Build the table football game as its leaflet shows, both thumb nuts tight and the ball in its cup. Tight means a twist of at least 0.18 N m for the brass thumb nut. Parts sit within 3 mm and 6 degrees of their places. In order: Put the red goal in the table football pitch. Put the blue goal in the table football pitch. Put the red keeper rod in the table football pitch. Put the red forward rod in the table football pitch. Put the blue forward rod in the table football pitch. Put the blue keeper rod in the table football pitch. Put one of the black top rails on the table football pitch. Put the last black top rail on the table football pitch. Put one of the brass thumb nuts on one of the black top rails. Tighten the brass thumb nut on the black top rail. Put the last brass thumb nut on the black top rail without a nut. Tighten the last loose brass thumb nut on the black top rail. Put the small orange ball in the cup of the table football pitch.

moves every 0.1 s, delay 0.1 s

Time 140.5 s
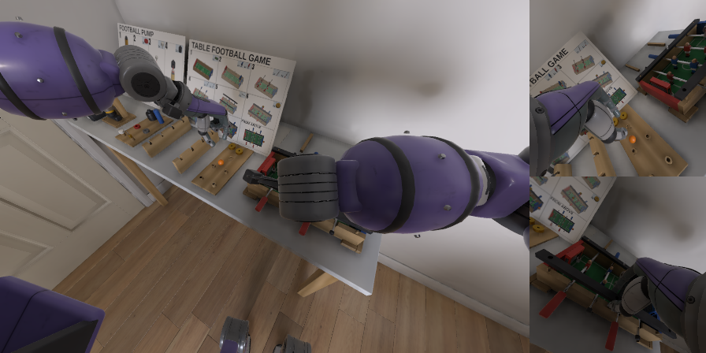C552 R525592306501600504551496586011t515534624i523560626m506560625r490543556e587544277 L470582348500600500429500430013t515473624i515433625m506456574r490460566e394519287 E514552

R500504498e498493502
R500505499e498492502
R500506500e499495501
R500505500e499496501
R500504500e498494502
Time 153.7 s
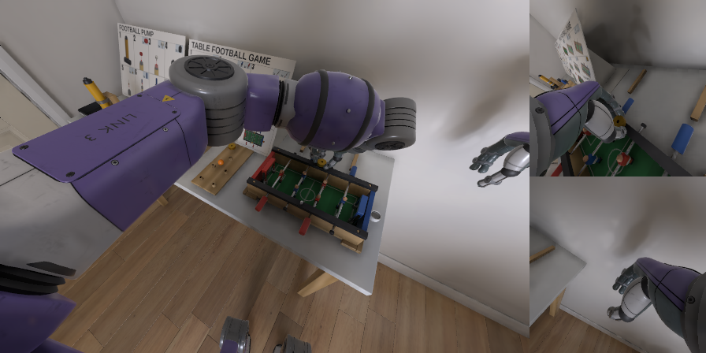C552 R624577311500600500550500586034t515522624i523572626m506572626r490540566e625525216 L544594337499600501553502415018t514470624i524438625m506437625r490458556e484533308 E514552

hold
hold
hold
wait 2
L500501500500507500500t502487497i499506498m500507497r500499500
L501501500499516500500t503479493i498510496m500511495
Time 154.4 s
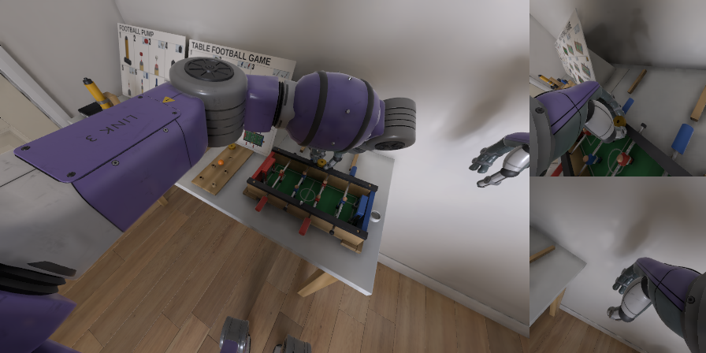C552 R624578311500600500550500586034t515522624i523572626m506572626r490540566e625525216 L544594337499600501552502415018t514470624i524438625m506437625r490458556e484534308 E514552

L501501500498532500500t503474491i498512496m500513495e470501510
L501500500499548500500i498513496m500513495
L500500500500556499500t503474490m500513494
L500501500500557500500i498512496e451494508
L500501500499556500500t503477492i498510496m499511495
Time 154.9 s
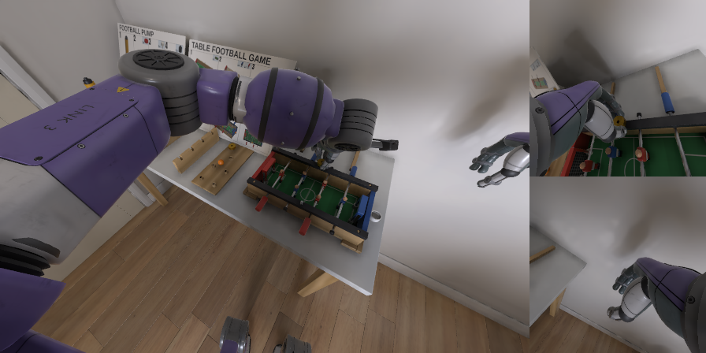C552 R624578311500600500550500586034t515522624i523572626m506572626r490540566e625525216 L544594337500600501481501402017t515470624i524439625m507437625r490457556e467533313 E514552

L500501500499556500500t502480493i498509497m499509496e461494502
L500501500499550499500t502482495i499507498m500508497
L500501500499544499500t501484495m500507497
L500501501499539500500t501489497i499505498m500505498
L501500501500531499500t500497499i499502499m499502499
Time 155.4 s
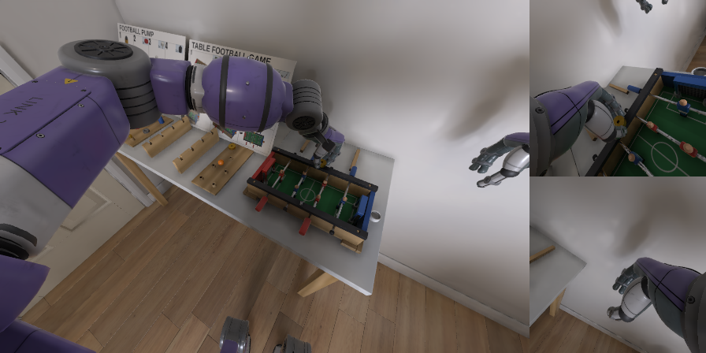C552 R624578311500600500550500586034t515522624i523572626m506572626r490540566e625525216 L544594337499600500411499454017t515470624i524439625m506437625r490457556e450530315 E514552

L501500501500521499500t500501500i500499500m499500500
L500500501500505500500m500498500e500499500
L500501501500489500500t499501500i500498500m500497500e499494500
L499501500500474501500t499501500i500497500m500497500
L499501500500464501500t499503499i500496500m500497500e504498500
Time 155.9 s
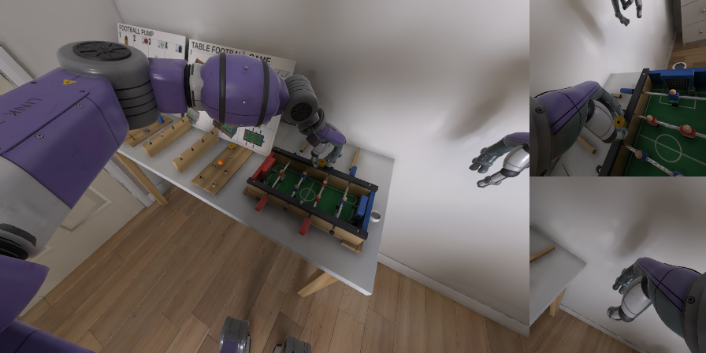C552 R624578311500600500550500586034t515522624i523572626m506572626r490540566e625525216 L544594337500600500407500464022t516473624i524437625m505435624r490457556e450531314 E514552

L500501500501458500500t500502500
L501501500501451499500
L502500501501445499500i500499500r500502504e534504499
L502499501500443500500i500498500m501499500r500501505
L501500500500443501500m501499501r500501505e549505493
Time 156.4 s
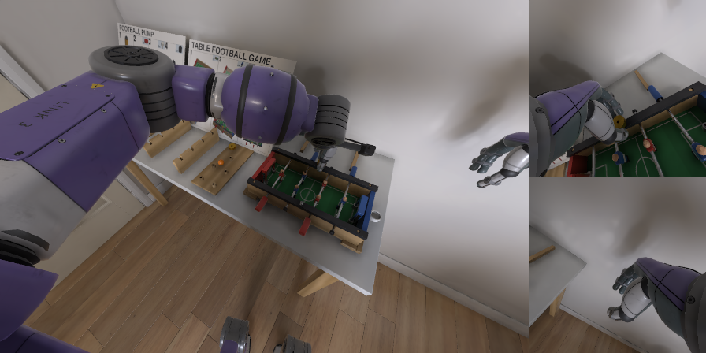C552 R624578311500600500550500586034t515522624i523572626m506572626r490540566e625525216 L544595337501600500466500406028t515476624i524433625m506433625r490458558e458532314 E514552

L500501499500444501500r500501505
L500500499501449501500t500495500i500504501m500503501r500501505
L500500499501462501500t500494500i500504500m500505500r500501504
L500501499500479501500i500505500m500505500
L499501499500500501500t500497499i500502499m500502499e502497500
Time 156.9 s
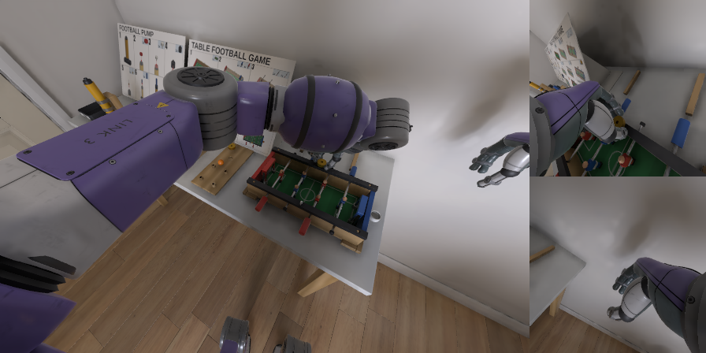C552 R624578311500600500550500586034t515522624i523572626m506572626r490540566e625525216 L544594338501600501548500412022t515472625i524435625m506435626r490460565e480536309 E514552

L499500499500520501500t501485496i499507498m500507497r500500499e484492507
L500500500499539501500t502473490i498512496m499512494r500500497
L500500501499551500500t502467485i498516494m499516492e456490512
L499499501500557500500t502469486i498513495m499515493r500500497
L498499501500558500500t501470488i498512496m500516494r500500497
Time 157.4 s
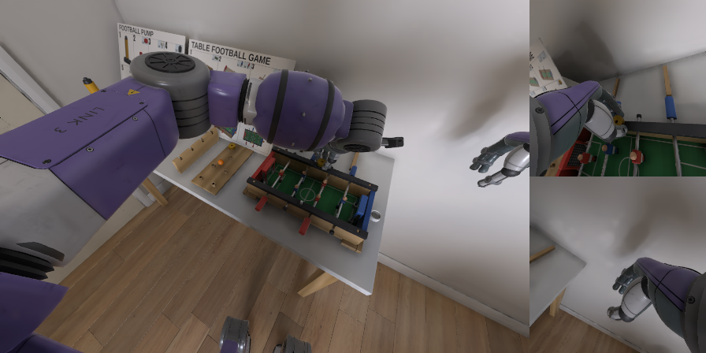C552 R624578311500600500550500586034t515522624i523572626m506572626r490540566e625525216 L544595337500600500494500400015t517468624i524440624m506437624r490460563e471534313 E514552

L499499501500558500500t500473489m500515494e455494504
L499499502499555500500t498475490i498510497m500513495r500500497
L499499502499548499500t498479493i499507498m499511496r500499497e477489500
L499499502500541499500t497485495i499504499m500508497
L499499502500536499500t498491497i499503499m500505498r500500499
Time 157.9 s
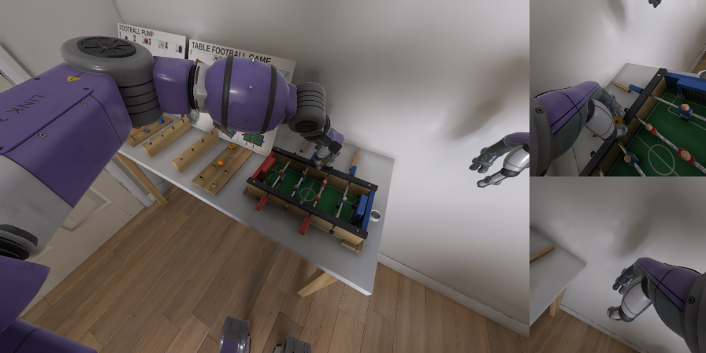C552 R624578311500600500550500586034t515522624i523572626m506572626r490540566e625525216 L544595337499600500415499447015t518469624i524440625m506437625r490459559e452530315 E514552

L500499502500529499500t500498500i500501500m501501500r500501501
L500499502500518499500t500501500i500500499m500499500r500501502
L500500502500500499500i500499500
L500500501500483500500t499501500i500498500m500498500
L500500501500471500500t499501500i500497500m500497500
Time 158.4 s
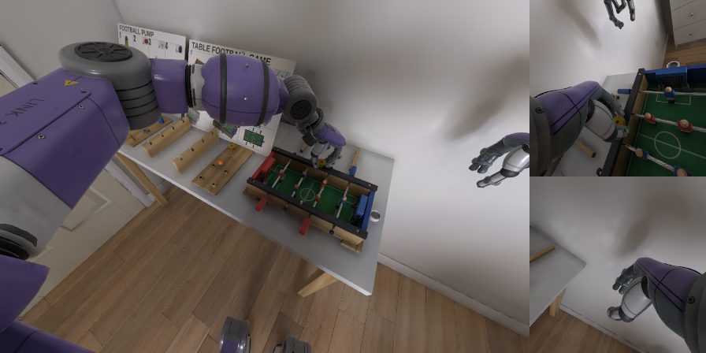C552 R624578311500600500550500586034t515522624i523572626m506572626r490540566e625525216 L544595337500600500404500473020t519472624i524438625m506435625r490460560e450531314 E514552

L500501501500463500500t498504500i500495500m500496500r500500502
L501500501500458500500t497504500i499494500r500500504
L502499500500451500500t497503500i500496501r500500505
L501499500501445500500t498500500e535505499
L501500500501442500500r500500502
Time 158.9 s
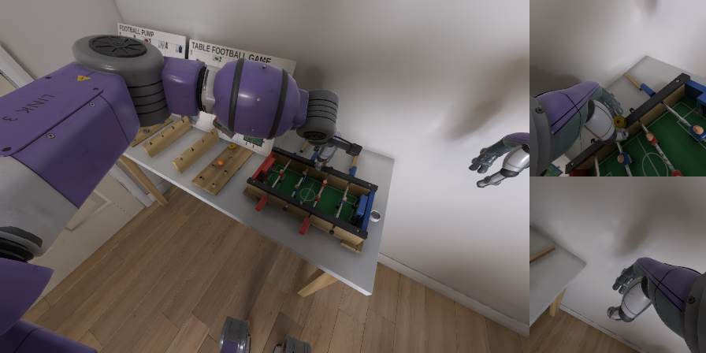C552 R624578311500600500550500586034t515522624i523572626m506572626r490540566e625525216 L544595337500600499449499414029t515476625i524431625m506431625r490460564e455529315 E514552

L501500500501443500500r500500501e547506493
L501500499500443500500
L500500499500449501500t500494500i500506500m500505500
L500501498500463501500
L500501498500482501500m500505500
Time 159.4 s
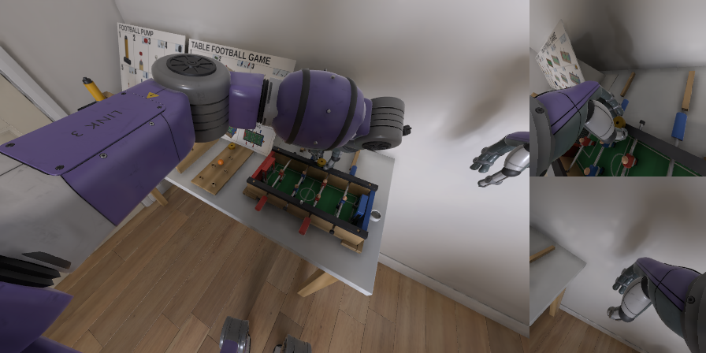C552 R624577311500600500550500586034t515522624i523572626m506572626r490540566e625525216 L544594338500600501541500409024t515473625i524434626m506434625r490460566e478533310 E514552

L499501499500502501500t501494498i499502499m500502499
L499501500499522501500t502483494i498507497m500507496r500500498
L499501500499540500500t503474490i498512495m499512494r500500497
L499500501500553500500t502477491i499511496m500510495
L499500501500557500500t503469487i498514495m500514494r500500497
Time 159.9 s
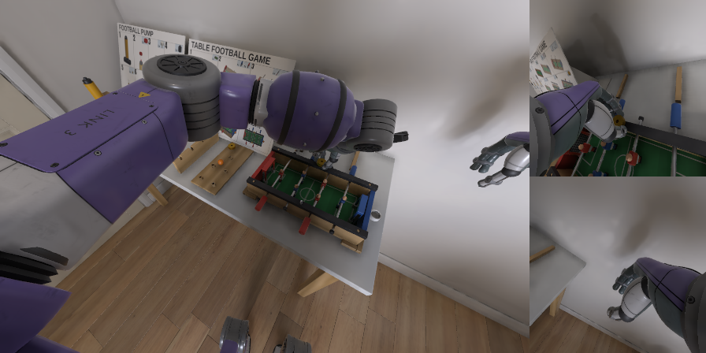C552 R624577311500600500550500586034t515522624i523572626m506572626r490540566e625525216 L544594337500600500512500401017t516469624i524438624m506436624r490460563e474534311 E514552

L499500501500557500500t502467486i497514495m500514494r500500497
L500499501499556500500i497515495e459495503
L500499501499554500500t501469487i498514495r500500497
L500500501500548499500t501472488i498513495m499512495
L500500501500543499500t500476490i498511496m500510496r500499497
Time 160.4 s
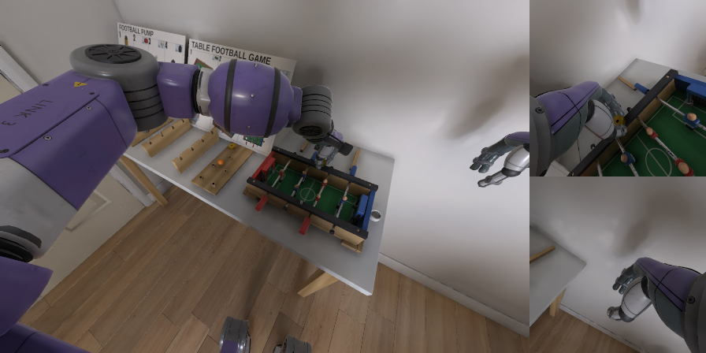C552 R624577311500600500550500586034t515522624i523572626m506572626r490540566e625525216 L544594337498600500423499436016t516469624i524439625m506437624r490460559e453531315 E514552

L500500502500536499500t500487496i499505498m500505498r500500499e496500500
L501499502500529499500t500501500i500501500m501500500r500500502
Li500499500m500499500
L501500501499496499500t500501500i500498500m500498500
L500501500499480500500t499501500i500498500m500497500e499498500
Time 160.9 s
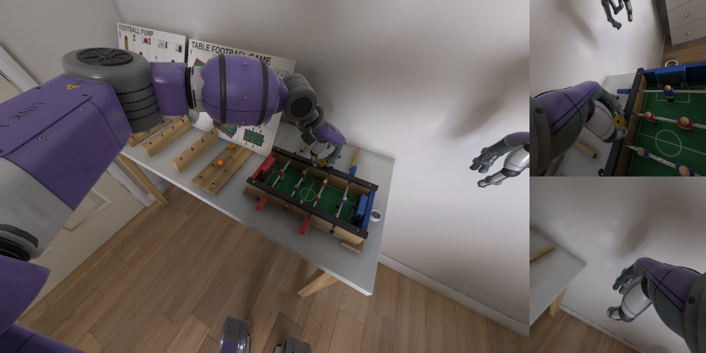C552 R624577311500600500550500586034t515522624i523572626m506572626r490540566e625525216 L544594337499600501403500477020t517472624i524437625m506436624r490460560e450532314 E514552

L500501500500468500500t499501500i500497500m500497500e499508499
L501500500500461500500t500502500i500497500
L501500501500454499500m500500499
L501500500501447500500m500501500
L501500500501444500500t500501499m500500501r500500502e538506498
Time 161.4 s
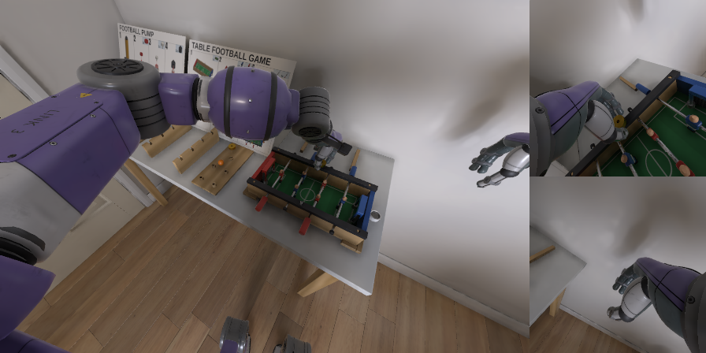C552 R624578311500600500550500586034t515522624i523572626m506572626r490540566e625525216 L544595338500600499438499422026t516474624i524433625m506433624r490460560e452535314 E514552

L501499500501444500500t499501500i500499500m500499501r500500504
L501500500500444501500e550505492
L500500499500444501500m500499500r500500503
L500499498500452501500r500500502
L500500498500467501500i500499500m500499500
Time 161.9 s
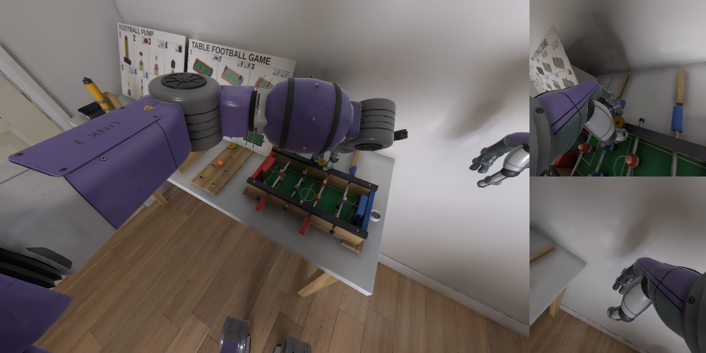C552 R624578311500600500550500586034t515522624i523572626m506572626r490540566e625525216 L544594338501600500532500405028t515475624i524432625m506432625r490460564e474539311 E514552

L499501498500482501500r500500501
hold
L500500499
hold
Lt500499500
Lt500495500i500503500m500504500
L500499500
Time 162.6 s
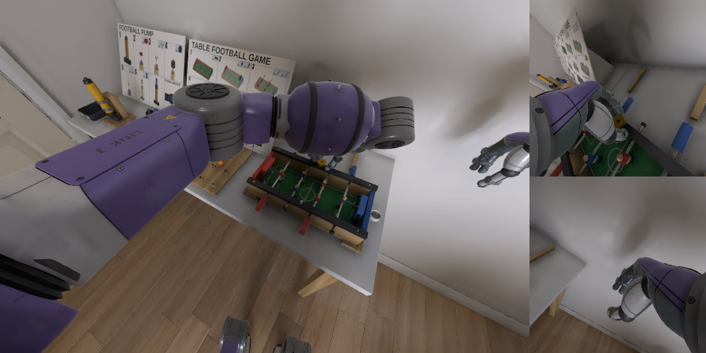C552 R624578311500600500550500586034t515522624i523572626m506572626r490540566e625525216 L544594337500600500553500415029t515475624i524431625m506432625r490460566e482541308 E514552

L500499500500506500500t500495500
L500500500500515500500i500503500m500503500e487494506
L500500500500530500500t499501500i500503500m500499500
L500500501500545500500t500498499i499499500m500501500
L499501500499553500500t501481494i498506498m500508497r500500499e452490512
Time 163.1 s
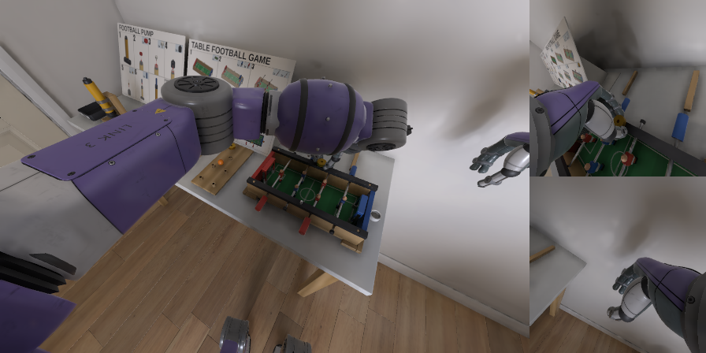C552 R624578311500600500550500586034t515522624i523572626m506572626r490540566e625525216 L544594337500600501532501405021t516471625i524436625m506435625r490460566e476539310 E514552

L499500500499557500500t503466486i498514495m499516493r500500497
L499499500500557500500t504459479i498519493m499520490
L500499501500558499500t503462481i498517494m500519491r500500497e459494502
L500499501499553499500t502464482r500500497e472488501
L501499501499547499500t502466484i497515494m500517492
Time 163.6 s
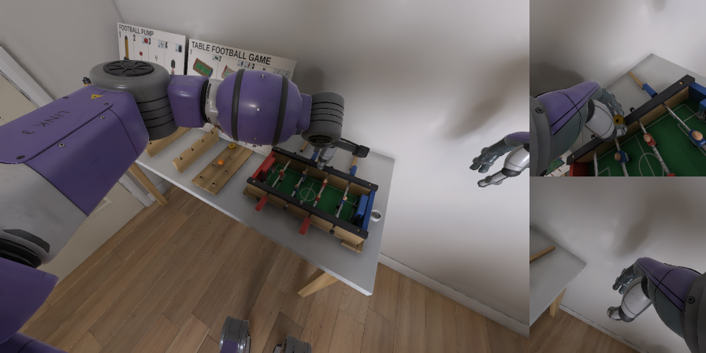C552 R624577311500600500550500586034t515522624i523572626m506572626r490540566e625525216 L544594337499600500438499421015t517467624i524438624m505437624r490460563e454535314 E514552

L501499501500541499500t501474489i498511496m499513495
L502499501500533499500t500489497i499504499m499505498r500500501
L502499501500524499500t500500499i500499500m501499500e502503500
L501499500500506499500t500501500i500498500m501498500
L501500500500489500500t500500499i500497500m501497500
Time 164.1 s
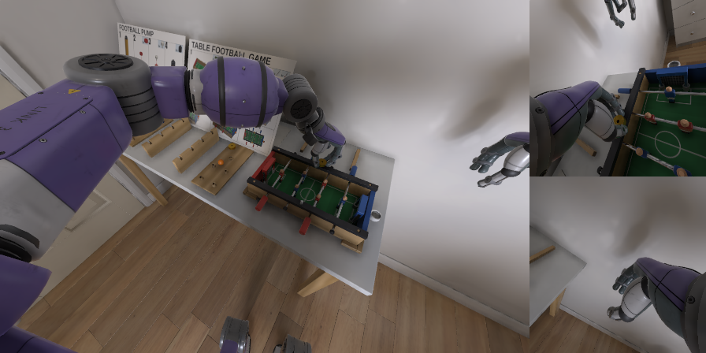C552 R624577311500600500550500586034t515522624i523572626m506572626r490540566e625525216 L544594337500600501402500478018t517470624i524438624m506436625r490460561e449534314 E514552

L500501500499474500500t500500499i500497500m500497500e500497500
L500501499499463500500t500501499i500497500m500497500
L500500500500457500500t500501500i500499500m500499500
L501499500501450500500
L501499501501445500500t499502501i500499501m500500501r500500502
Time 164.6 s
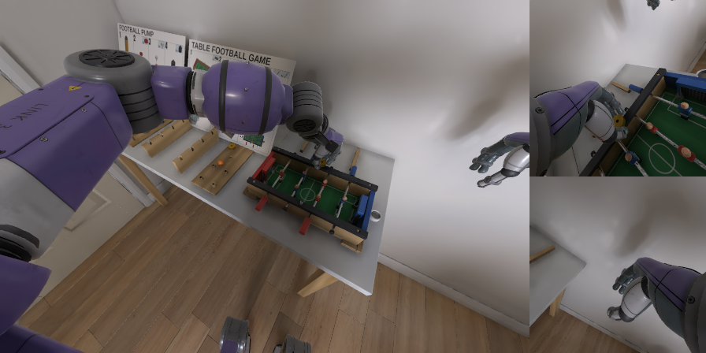C552 R624578311500600500550500586034t515522624i523572626m506572626r490540566e625525216 L544594337500600499423499436024t517472623i524433624m507432625r490460562e451533314 E514552

L501499501501442500500t499502501r500500503e543505497
L500500501501441500500m500499500r500500503
L500500500501443501500t499501500i499499500r500500503e552506490
L500500499500447501500t499496500i499504500m500505500
L500500499500461501500t499494500i500505500m500505500
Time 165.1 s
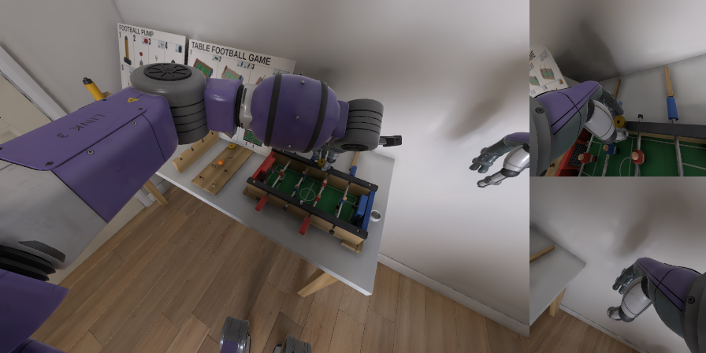C552 R624578311500600500550500586034t515522624i523572626m506572626r490540566e625525216 L544594337501600500514500401028t516475625i524432625m507432625r490460565e472536312 E514552

L499501499500478501500m500505500
L499500499500498501500t500494498i500502499m500503498
L499500500500517501500t502480493i498507497m499509496r500500497
L499500500500537501500t503470487i497513495m499515493e468490511
L499500500500550500500t503469487i498514495m499515493r500500497
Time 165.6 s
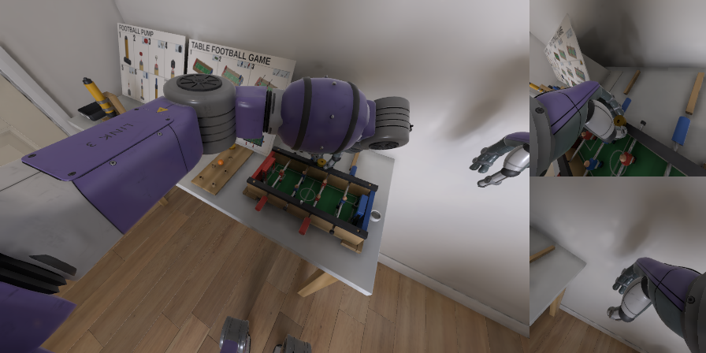C552 R624578311500600500550500586034t515522624i523572626m506572626r490540566e625525216 L544594337500600500539500408019t516470624i524437625m506435625r490460566e478538310 E514552

L499500500500557500500t503466484i498516494m499517492r500500497e450490511
L499500500500557500500t502467485r500500497
L499500500500558500500t501469486m500516493e456492504
L499500500499556500500t501471487i498514495m500514494r500500497
L500501500499549500500t500474489i498513496m500513495e478491500
